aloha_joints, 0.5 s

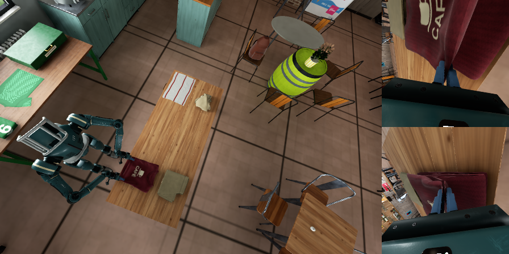R joints 74 27 -117 95 -157 58 13, 531 -116 870, 64 0 -77, -77 0 -64, 8. L joints 79 23 -124 94 25 -57 19, 531 106 870, 65 0 -76, -76 0 -65, 7. Torso joints 505. Base. Camera 971 -23 2724, 1 37 -93, 93 34 15
[1.376, 0.404, -2.163, 1.642, 0.429, -0.990, 0.337, 0.07, 1.295, 0.479, -2.044, 1.654, -2.747, 1.004, 0.223, 0.07, 0.505, 0.000, 0.000, 0.000]

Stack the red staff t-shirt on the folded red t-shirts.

[1.308, 0.410, -2.174, 1.681, 0.334, -1.042, 0.403, 0.04, 1.241, 0.482, -2.076, 1.693, -2.840, 1.044, 0.306, 0.04, 0.504, 0.000, 0.000, 0.000]
